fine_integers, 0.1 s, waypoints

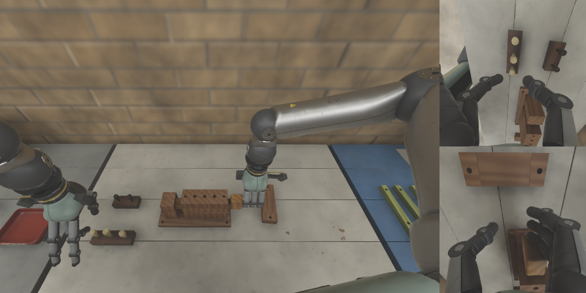R 437 -176 95, 0 0 -100, -98 17 0, 45, tips 0 -32 145, 23 30 147, 0 30 147, -23 30 147. L 397 305 174, 0 0 -100, 98 -17 0, 30, tips 0 25 145, 23 -103 129, 0 -23 146, -23 -103 129. Base. Camera 134 -13 683, 68 -12 -73, -17 -99 0
43725,-17560,9527,-20179,24072,44,4465,0,-3213,14495,2303,2975,14678,0,3022,14702,-2303,3010,14676,39750,30487,17391,24044,20192,-74,3034,0,2507,14467,2303,-10252,12892,0,-2297,14629,-2303,-10250,12894,0,0,0

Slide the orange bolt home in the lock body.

43929,-16200,9597,-20153,24052,63,4459,0,-3191,14497,2303,2862,14670,0,2940,14696,-2303,2928,14688,39697,30416,17432,24110,20135,-112,3051,0,2463,14456,2303,-10204,12933,0,-2311,14591,-2303,-10203,12934,-17,-42,5
